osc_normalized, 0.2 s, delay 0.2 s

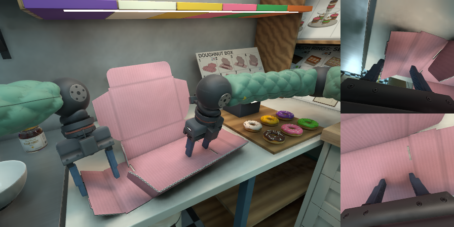R 613 -56 17, 27 1 -96, 4 -100 0, 60. L 617 241 42, -34 -7 -94, 11 -99 4, 68. Base. Camera 245 259 354, 79 -47 -40, -53 -85 -4

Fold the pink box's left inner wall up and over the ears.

[0.000, 0.000, 0.000, 0.000, 0.000, 0.000, -0.10, 0.002, -0.037, 0.036, 0.000, 0.000, 0.000, -0.20, 0.000, 0.000, 0.000]
